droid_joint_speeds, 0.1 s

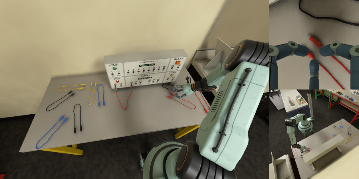R joints 40 51 102 61 45 36, 463 -216 51, 36 45 -81, -51 -63 -58, 23, tips 0 -19 132, 17 10 132, -17 10 132. Torso joints 320. Base. Head -9 54. Camera 39 199 762, 58 -9 -81, -15 -99 0

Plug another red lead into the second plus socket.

[-0.12, 0.24, -0.26, -0.20, 0.09, -0.07, 0.84, 0.000, 0.000, 0.000, 0.000, 0.000, 0.000, 0.000, 0.000, 0.000, 0.000, 0.000, 0.000, 0.00, 0.00, 0.00]
